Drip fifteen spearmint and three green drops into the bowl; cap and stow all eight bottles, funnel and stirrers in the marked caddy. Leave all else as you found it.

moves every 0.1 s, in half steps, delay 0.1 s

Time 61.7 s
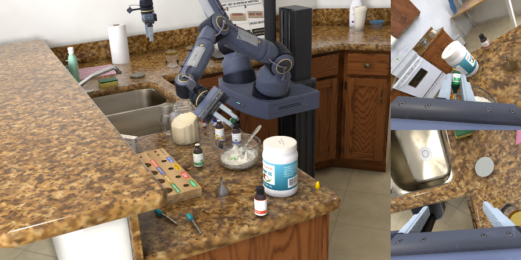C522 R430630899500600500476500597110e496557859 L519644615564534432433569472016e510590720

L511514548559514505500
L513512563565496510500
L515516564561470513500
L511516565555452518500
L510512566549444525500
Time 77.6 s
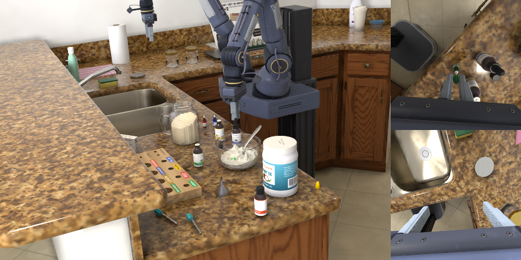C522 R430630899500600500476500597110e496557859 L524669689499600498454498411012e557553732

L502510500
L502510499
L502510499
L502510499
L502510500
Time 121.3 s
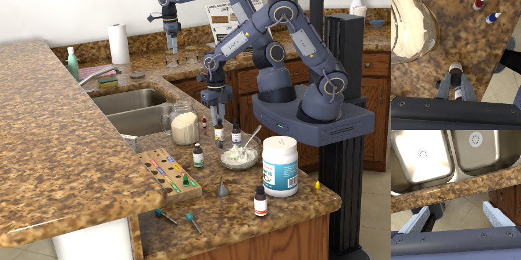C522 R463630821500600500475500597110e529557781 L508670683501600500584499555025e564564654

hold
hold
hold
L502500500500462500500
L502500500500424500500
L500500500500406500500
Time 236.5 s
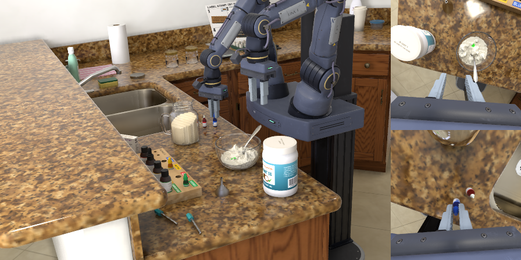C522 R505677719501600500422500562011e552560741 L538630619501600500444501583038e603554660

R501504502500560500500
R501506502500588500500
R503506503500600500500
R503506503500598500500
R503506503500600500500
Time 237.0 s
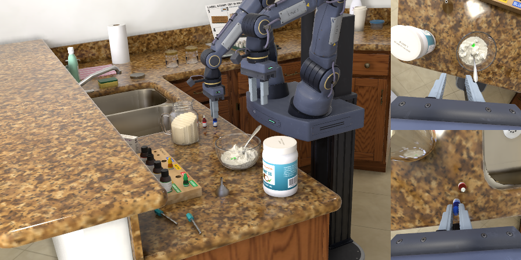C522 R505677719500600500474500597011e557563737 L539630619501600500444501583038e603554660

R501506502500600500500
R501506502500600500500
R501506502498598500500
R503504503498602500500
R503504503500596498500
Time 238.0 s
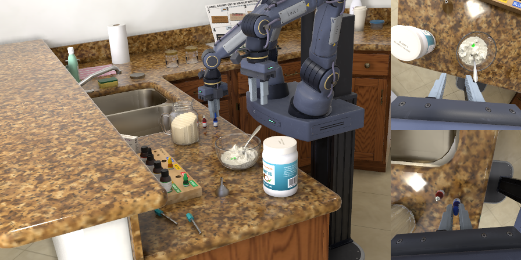C522 R505677719500600500584500554011e569573725 L538630619501600500444501583038e603554660

R501500502
R501498502e505504497
R501498502e503504497
Re500500498
hold
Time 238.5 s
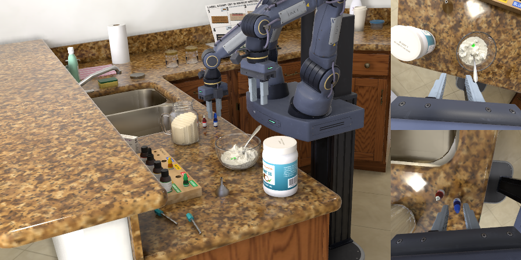C522 R505677719500600500584500554029e569574725 L538630619501600500444501583038e603554660

hold
hold
R501498502
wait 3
R501500502498458500500
R501500502498416500500e475474525
R499500504500398502500
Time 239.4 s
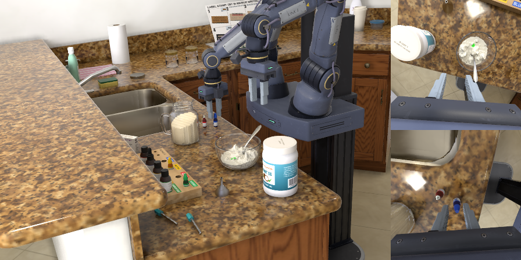C522 R505677719500600500577500563029e568572726 L539630619501600500444501583038e603554660

R500500502500396502500
R501500502500396500500
R501500502500398500500
R501500502500396500500e465476534
R500500502500398500500
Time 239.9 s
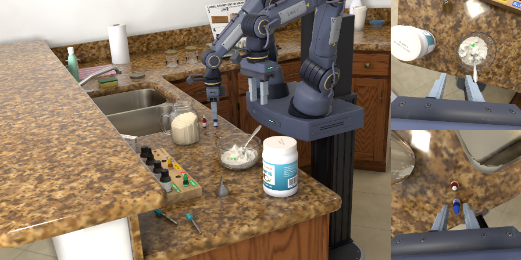C522 R505677719500600500494500600029e559564735 L538630619501600500444501583038e603554660

R499500504500396500500
R500498502498404500500e465484532
R501498502498438500500
R501498502500478500500
hold
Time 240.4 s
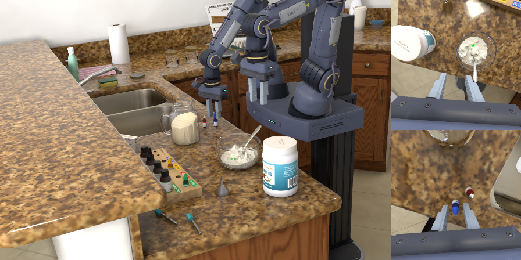C522 R505677719501600499423501564029e551559743 L538630619501600500444501583038e603554660

R501500502
R501500502500500502471
hold
hold
hold
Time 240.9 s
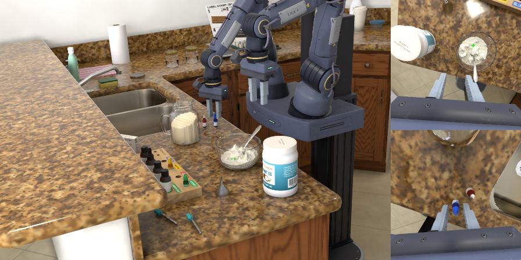C522 R505677719500600500422500563029e551559743 L538630619501600500444501583038e603554660

hold
hold
hold
hold
R501500502500522500500
R501504502500558498500
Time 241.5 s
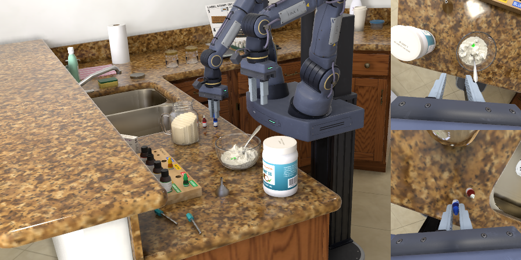C522 R505677719500600500422500563012e551559743 L538630619501600500444501583038e603554660

R501506502500584498500
R501506502500596500500
R501506502498598500500
R502506500498596500500
R502504500498598500500
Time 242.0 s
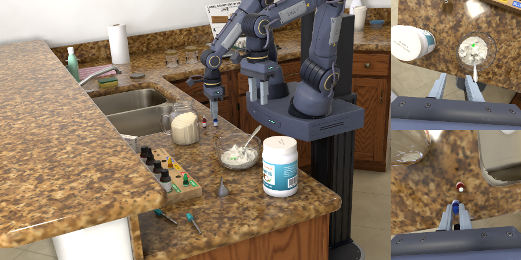C522 R505677719500600500481500598012e557563737 L539630619501600500444501583038e603554660

R502504500500596500500
R502506500500596500500
R502506500498596500500
R502504500498596501500
R502504500500596502500
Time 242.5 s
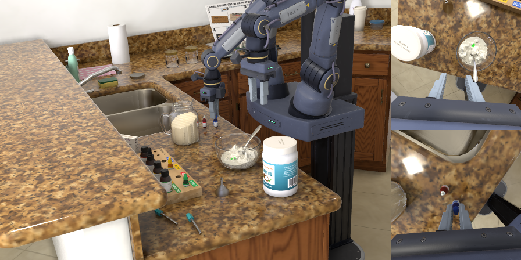C522 R505678719500600500563500577012e565569729 L538630619501600500444501583038e603554660

R501504502500594500500
R500504502498562500500
hold
R500504502500506502500
hold
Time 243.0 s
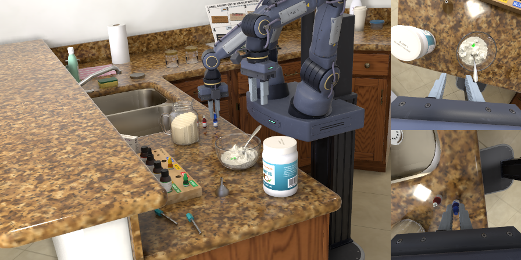C522 R505678719500600499596500527012e569574724 L539630619501600500444501583038e603554660

hold
R500500502500498500517
R501498502
R501496502
hold
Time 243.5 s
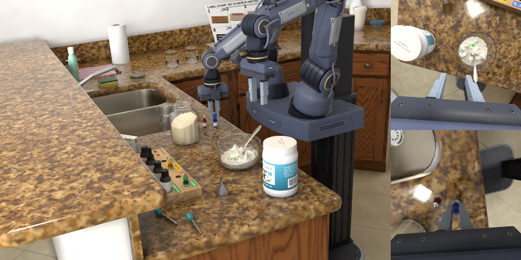C522 R505678719500600500597500526020e569574724 L538630619501600500444501583038e603554660

R501498502
hold
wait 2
R501500502500454500500e490488508
R501500502500408500500
R500498502500386500500
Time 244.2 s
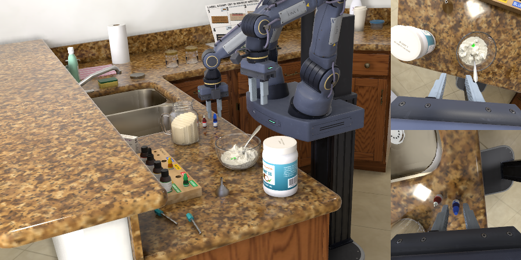C522 R505677719500600500593500537029e569573725 L538630619501600500444501583038e603554660

R500498502500384500500e466466537
R501498502500384500500
R501500502500384500500
R502498500500386500500e462472536
R502498500500388500500
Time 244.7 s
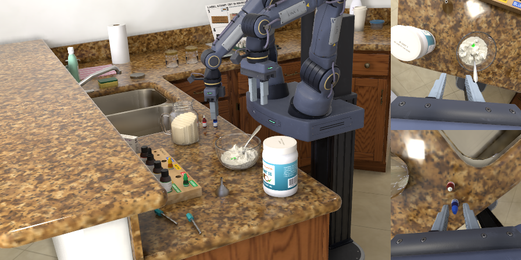C522 R505677719500600500514500599029e559564735 L539630619501600500444501583038e603554660

R501498502500386500500
R500500502500386500500e460482537
R500500502500386500500
R502498500500386500500
R502498500500384500500e461488533
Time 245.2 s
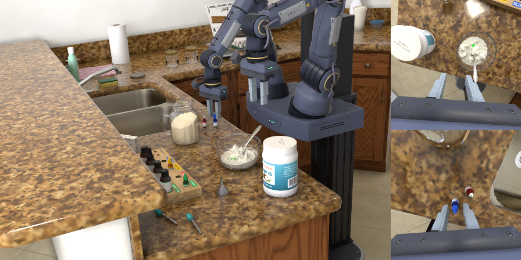C522 R505677719500600500423500563029e549559744 L538630619501600500444501583038e603554660

R502500500500386500500
R501500502500386500500
R500500502500386500500e461498531
R501498502500386500500
R502498500500386500500
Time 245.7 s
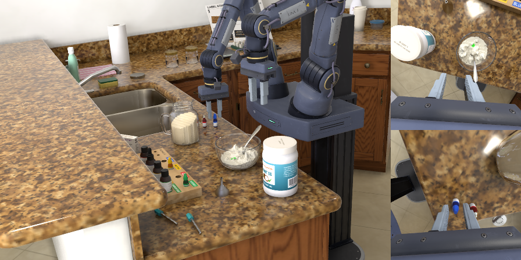C522 R505677718500600500407500464029e538557753 L538630619501600500444501583038e603554660

R501500502500388500500e465502526
R500500502500396500500
R501498502500434500500
R501498502500474500500
hold
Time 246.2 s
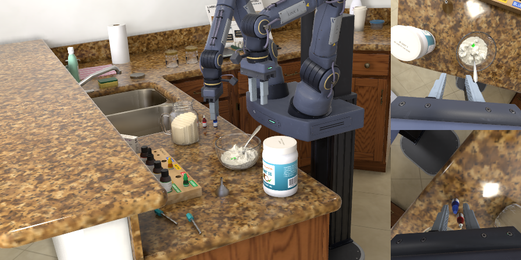C522 R505677718500600500471500404029e530557760 L538630619501600500444501583038e603554660

hold
R500500502500502500471
hold
hold
hold
hold
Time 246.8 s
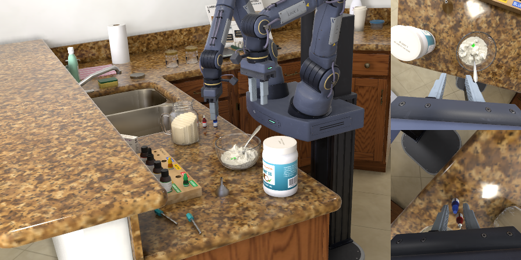C522 R505677718500600501472500404029e530557760 L538630619501600500444501583038e603554660

hold
hold
hold
hold
hold
R502500500498520500500
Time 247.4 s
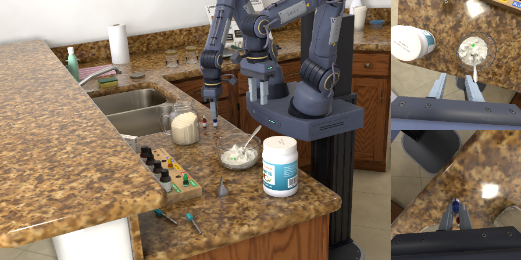C522 R505677718500600501472500404012e530557760 L538630619501600500444501583038e603554660

R502504500498556500500
R501508502500584500500
R501510502500592500500
R501510502500596500500
R501508502500594500500
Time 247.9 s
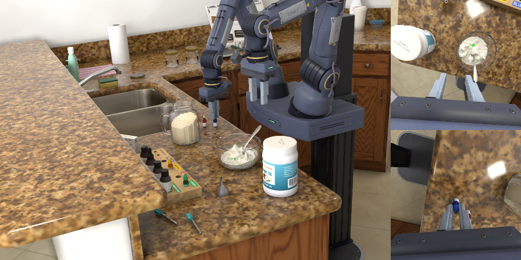C522 R505678718500600500423500436012e534557757 L539630619501600500444501583038e603554660

R501506502500596500500
R501508502500594500500
R501508502500596500500
R501506502500596500500
R502506500500594502500
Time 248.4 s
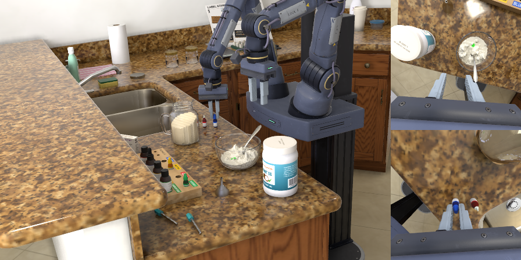C522 R505678718500600500401500517012e541557751 L538630619501600500444501583038e603554660

R502506500500596502500
R501508502498596500500
R501508502498594500500
R501506502498598500500
R500506502500594502500
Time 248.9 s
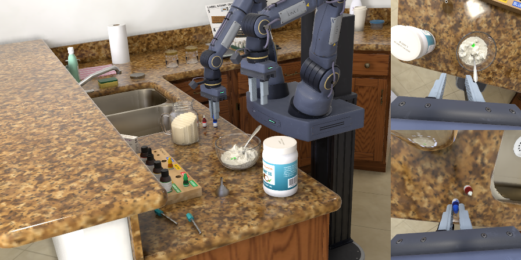C522 R505678718500600500449500586012e549559744 L538630619501600500444501583038e603554660

R500506502500596500500
R500508502500594500500
R500508502500594502500
R501506502500596502500
R501506504500596502500
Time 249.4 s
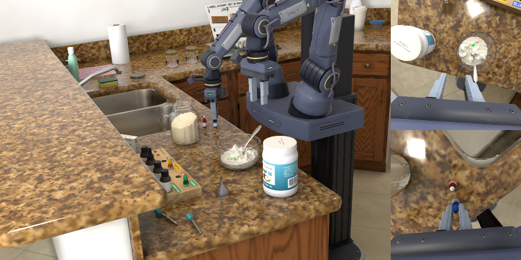C522 R505678718500600500532500595012e557563736 L539630619501600500444501583038e603554660

R501508504500594500500
R501508504500594500500
R501508504500596500500
R501508504500582500500
R501508502500544500500
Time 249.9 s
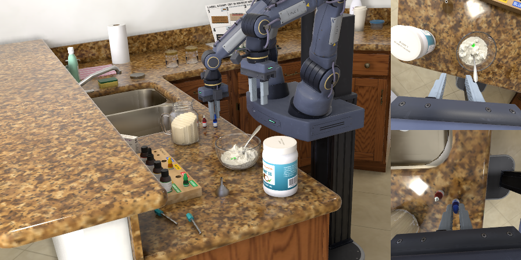C522 R505678718500600500592500539012e565570728 L539630619501600500444501583038e603554660

R501506502500516500500
hold
hold
R501502504500500502517
R501498504
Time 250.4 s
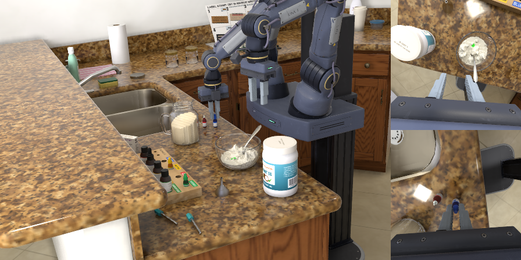C522 R505678718500600500596500526012e567571727 L538630619501600500444501583038e603554660

hold
R501498502
hold
hold
R501498502
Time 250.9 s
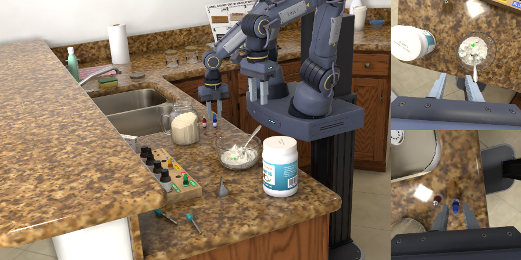C522 R505678718499600500596501526029e567571727 L538630619501600500444501583038e603554660

hold
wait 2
R501500502500462500500
R501500502500424500500e476478521
R501498504500408500500
R501498504500408500500
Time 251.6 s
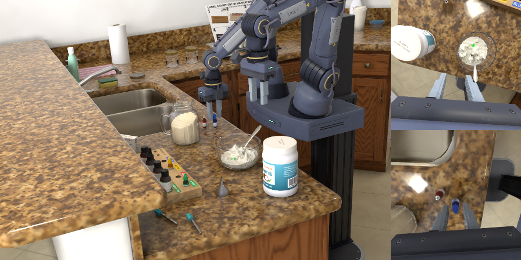C522 R505678718499600500582501558029e565569729 L538630619501600500444501583038e603554660

R501498502500406500500
R500500502500414500500e471482526
R500500502500446500500
hold
R501498502
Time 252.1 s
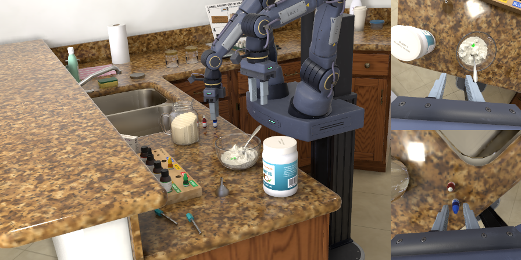C522 R505678718499600500528500596029e558563736 L538630619501600500444501583038e603554660

hold
R501498502500500500471
hold
hold
hold
hold
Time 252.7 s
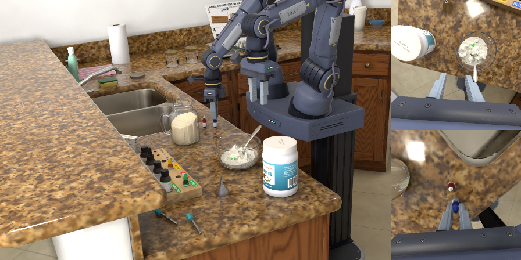C522 R505677718499600500528500596012e558563736 L538630619501600500444501583038e603554660

hold
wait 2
R501502502500520500500
R501504502500556500500
R501508502500582500500
R501508502500594500500
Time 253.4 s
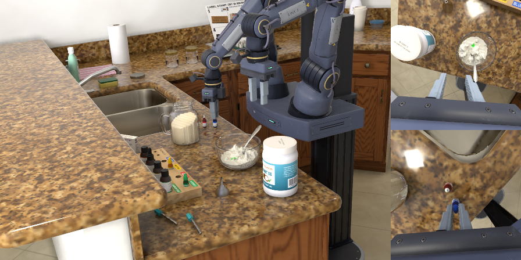C522 R505678718500600500552500586011e559564735 L539630619501600500444501583038e603554660

R501508504500592500500
R501508504498592500500
R501508504500572502500
R501508504500538500500
R501508504500512500500
